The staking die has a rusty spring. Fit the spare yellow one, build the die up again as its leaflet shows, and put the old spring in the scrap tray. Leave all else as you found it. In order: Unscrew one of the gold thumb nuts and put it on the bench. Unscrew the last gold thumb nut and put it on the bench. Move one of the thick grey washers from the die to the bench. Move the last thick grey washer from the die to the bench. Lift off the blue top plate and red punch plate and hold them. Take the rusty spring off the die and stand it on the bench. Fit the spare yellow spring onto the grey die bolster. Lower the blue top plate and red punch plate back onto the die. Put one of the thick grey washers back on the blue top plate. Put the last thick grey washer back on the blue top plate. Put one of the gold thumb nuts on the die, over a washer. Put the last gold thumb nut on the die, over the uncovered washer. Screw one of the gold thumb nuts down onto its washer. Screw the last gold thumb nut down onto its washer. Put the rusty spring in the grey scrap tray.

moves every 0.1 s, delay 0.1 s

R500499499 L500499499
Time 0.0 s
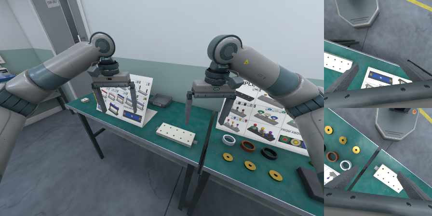C533 R542576339500600500400500499128e616546324 L451574356500600500400500499128e383543322

B500502499
B502507497
B503513494
B505520491
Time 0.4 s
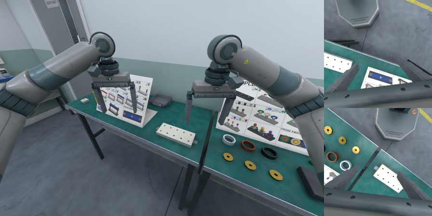C533 R541576339500600500400500499128e615546324 L451574357500600500400500499128e382543322

B507526489
B508532486
B509538483
B511543481
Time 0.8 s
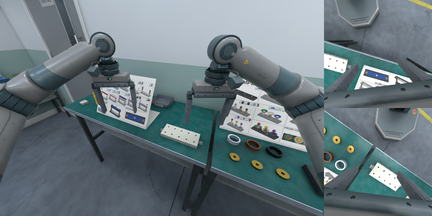C533 R541578337500600500400500500128e616548322 L450576356500600500400500500128e383545321

B513548479
B514553477
B515557475
B516560473
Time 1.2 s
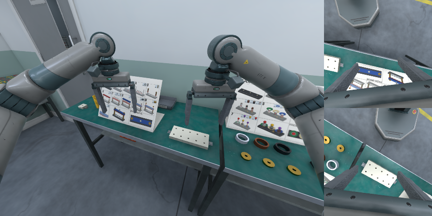C534 R539577337500600500400500500128e615547321 L448576356500600500400500500128e382545321

B517563471
B517566471
B518568470
B519569469
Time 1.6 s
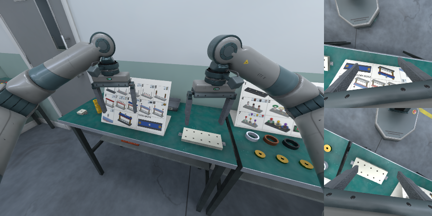C534 R540579341500600500400500500128e617549325 L450578360500600500400500500128e384547324

B519569469
B518569470
B518568470
B518567470
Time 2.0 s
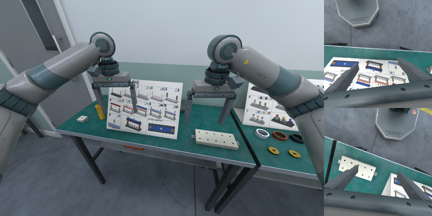C534 R540577339500600500400500502128e614547322 L450575359500600500400500501128e381544327

B518565471
B517563472
B516560473
B514556475
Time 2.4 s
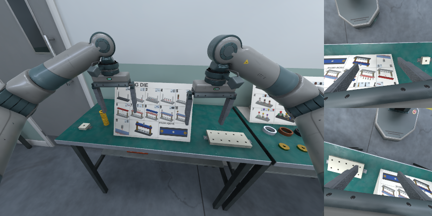C533 R540576336500600500400500500128e616546321 L449574355500600500400500500128e383544319

B513551477
B512547479
B511542481
B509537484
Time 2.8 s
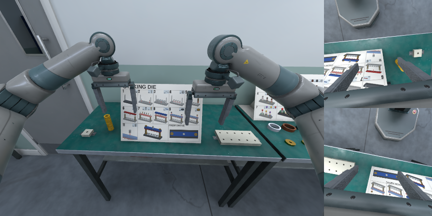C533 R538574339500600500400500500128e613544323 L448573357500600500400500500128e380542324

B508531487
B506524489
B505518492
B503512495
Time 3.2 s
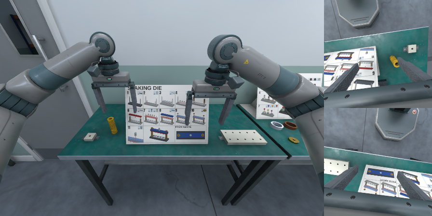C534 R542578336500600500400500500128e616548321 L451576355500600500400500500128e383545321

hold
hold
hold
hold
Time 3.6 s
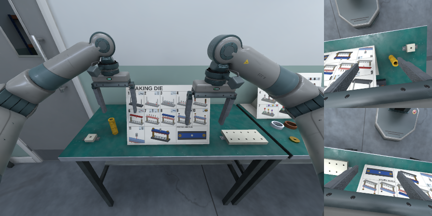C533 R541580337500600500400500500128e615550322 L451578356500600500400500500128e382547322

hold
hold
R500497499 L500497499
R500494499e499496501 L500494499e501496501
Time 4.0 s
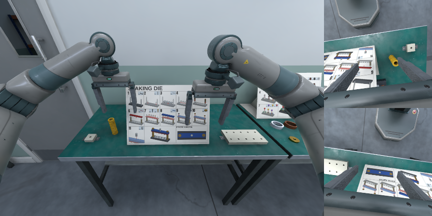C533 R541580337500600500400500500128e615550322 L450578356500600500400500500128e382547322

R500489499e499491501 L500489499e501491501
R500484499e500485500 L500484498e501485501
R500479498e500481500 L500479498e501481501
R500474498e499477500 L500474499e501476501
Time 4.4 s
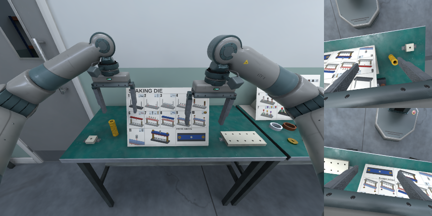C533 R543574337500600500400500498128e617545323 L452572355500600500400500498128e384543320

R500469499e498474501 L500469499e502473501
R500469499e498473501 L500468499e502472501
R500470499e499473501 L500469499e502473501
R500471499e499473501 L500471499e502473501
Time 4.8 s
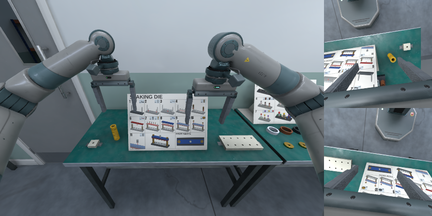C533 R542578338500600500400500499128e616550324 L452576356500600500400500498128e384548321

R500472499e499474501 L500472499e501474501
R500471499e499473501 L500471499e501473501
R500471499e499474501 L500471498e501473501
R500471499e499474501 L500471498e501473501
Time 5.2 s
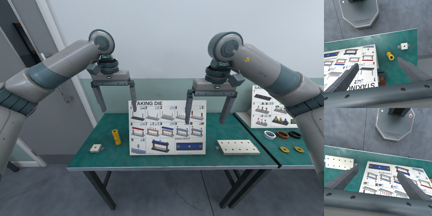C533 R543572340500600500400500499128e617544325 L452570357500600500400500499128e384542323

R500472498e499474501 L500472498e501473501
R500472498e499473500 L500472499e501473501
R500473499e500475500 L500473499e501475501
R500473499e499475501 L500473499e502475501
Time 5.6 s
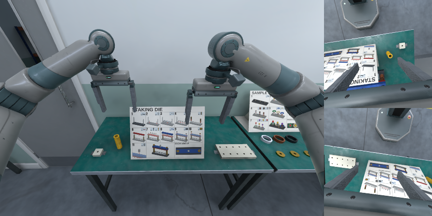C533 R542574337500600500400500500128e616545321 L452572356500600500400500500128e383542323

R500472499e499475501 L500472499e502475501
R500473499e499476501 L500473499e502475501
R500475499e499477501 L500475499e501477501
R500474499e499476501 L500474498e501476501
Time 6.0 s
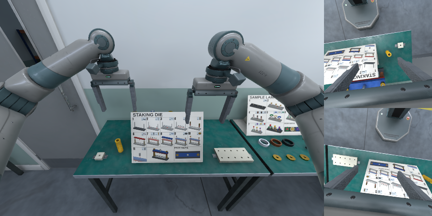C533 R543575339500600500400500500128e617547324 L452573358500600500400500500128e384544324

R500473498e499475501 L500473498e501475501
R500472498e499474500 L500472499e501473501
R500474498e499475500 L500473499e501475501
R500474499e499476501 L500474499e502476501
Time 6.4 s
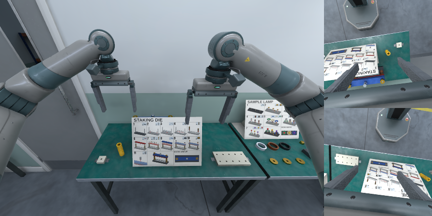C534 R543573337500600500400500500128e617543322 L452571356500600500400500500128e384541322

R500475499e499477501 L500475499e501477501
R500474499e499476501 L501474499e501475501
R500473499e499475501 L501473498e501474501
R500474499e500475500 L500474498e501475501
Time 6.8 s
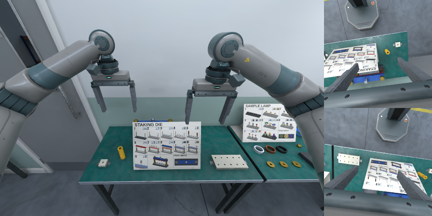C533 R544573339500600500400500498128e618543325 L453571356500600500400500498128e385540321

R500478498e500478500 L500478498e500478501
R500483498e500483500 L500483499e500483501
R500488499 L500488499
hold
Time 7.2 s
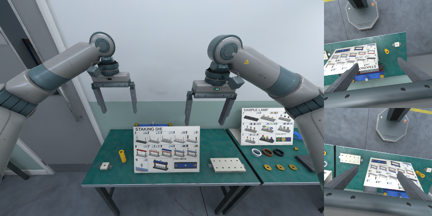C533 R543572334500600500400500500128e617543319 L452570353500600500400500500128e383540320

hold
hold
hold
hold
B503500500
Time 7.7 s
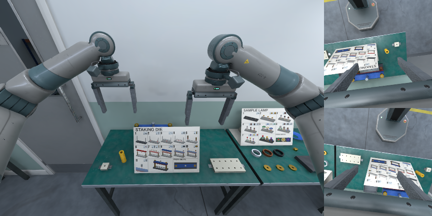C533 R543572334500600500400500500128e617542318 L452571353500600500400500500128e383540320

B510502501
B521504502
B531506502
B539507503
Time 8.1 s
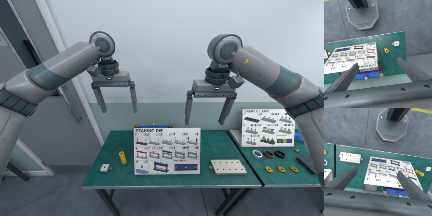C533 R542572337500600500400500500128e616543322 L452570355500600500400500500128e383540323

B543508503
B543508503
B540507503
B534506503
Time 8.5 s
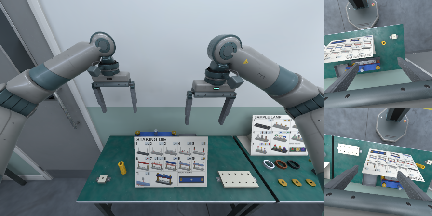C533 R541575342500600499400500501128e615544325 L451573362500600499400500500128e382542327

B526505502
B516503501
hold
hold
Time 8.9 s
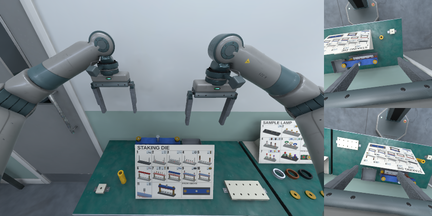C533 R545577338500600499400500499128e620546323 L455575356500600500400500499128e387544321

hold
hold
hold
hold
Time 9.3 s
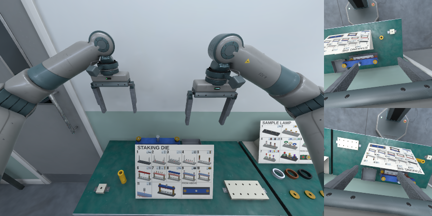C533 R544578336500600500400500498128e618549323 L453576353500600500400500498128e385546319

hold
hold
hold
hold
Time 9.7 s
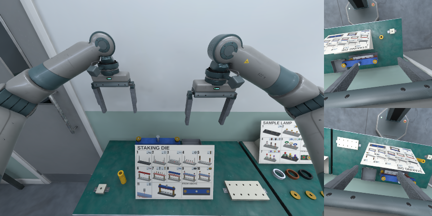C533 R544579336500600500400500498128e618549322 L453577353500600500400500498128e385546318

hold
hold
R498504503500502500497e501497499 L501504501500502500497
R496509507500503500491e502492498 L502510502500503500491e499500499
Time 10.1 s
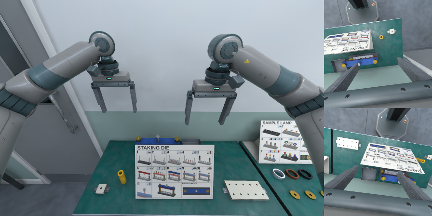C533 R544579337500600500400500498128e618548322 L453577353500600500400500498128e385546318

R493517515500506500500e501489498 L504519507500506500500e498496498
R490525522500509500492e499488499 L505526511500509500492e498492498
R487532528501511500500e496485500 L507533515500511500500e500493499
R486536531501512500493e492484502 L507537516501512500493e502495500
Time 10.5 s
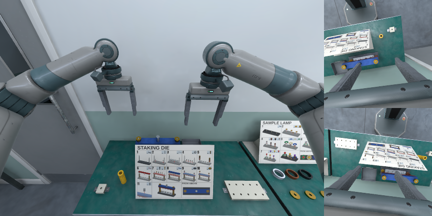C533 R541586343500600499400500506111e618544321 L454584357500600499400500506111e384544318

R486537532501512500500e488494506 L507537517501512500500e505503503
R486537532501513501493e485507510 L507536518501512499493e507513506
R485537532501513501500e482517513 L507537518500512499500e509520509
R485537533501513501492e479520515 L507539518500513500492
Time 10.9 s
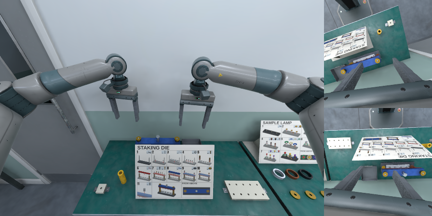C533 R536597353501600499402501519097e614542323 L456596362500600500402500519097e386545318

R484537533501513500500 L507540518501513500500
R485538532501513500494 L508541517501513500494
R486536530501512500500 L507539516501512500500
R488533528501511500497 L507534514501511500497
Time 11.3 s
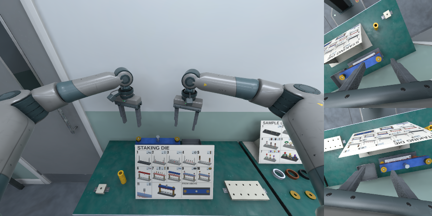C533 R530613366500600499407501537083e605551329 L459613370500600499407500537083e390555322

R491526522501509500500 L506526511501508500500
R493518516502506501500 L505518508501506500500
R496509508
R498503502501501500500
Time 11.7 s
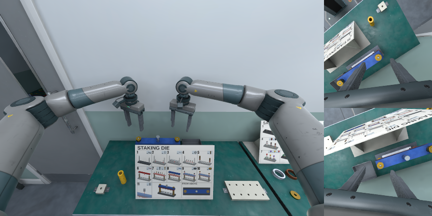C533 R527621373500600499411501546080e601555331 L461621374500600500411500545080e393559323

hold
L500499499
hold
hold
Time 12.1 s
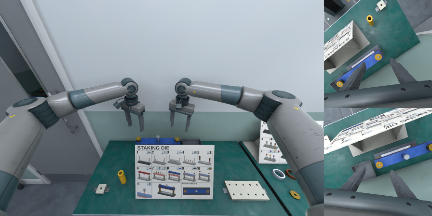C533 R527622374500600500411500546080e600555331 L461622374500600500411500546080e393560324

hold
hold
R501498498 L501498498
hold
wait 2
